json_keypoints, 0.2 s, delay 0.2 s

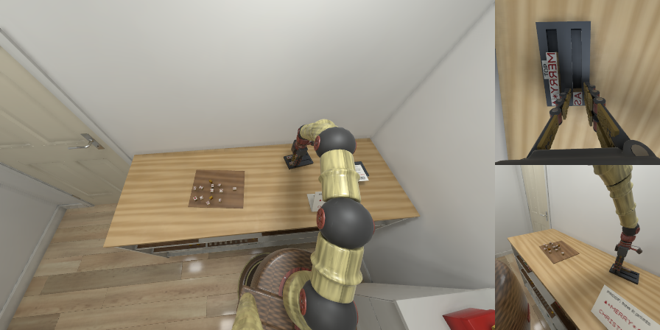R 750 76 894, 0 -1 -100, -85 -52 1, 28. Base. Camera 50 212 1833, 53 14 -84, 26 -96 0
{"arm": {"points": [750.3, 77.5, 1013.8, 770.2, 89.1, 893.6, 729.1, 63.8, 894.0]}, "base": [0.0, 0.0, 0.000]}

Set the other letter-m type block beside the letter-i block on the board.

{"arm": {"points": [749.9, 78.9, 1023.7, 769.5, 91.5, 903.5, 728.3, 66.2, 903.8]}, "base": [0.0, 0.2, 0.000]}
